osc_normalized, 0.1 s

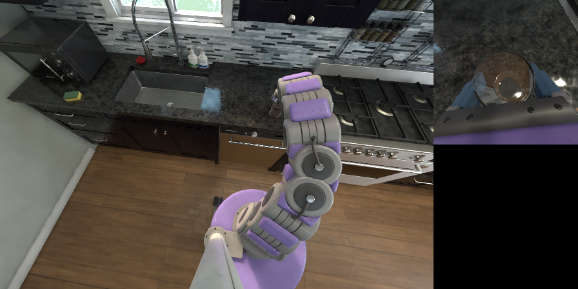R 757 -136 147, 66 -20 -73, -15 -98 13, 82. Base. Camera 38 149 848, 44 7 -89, 15 -99 0

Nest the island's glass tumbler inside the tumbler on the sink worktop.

[-0.001, -0.006, -0.007, 0.007, -0.007, 0.007, -0.53, 0.000, 0.000, 0.000]
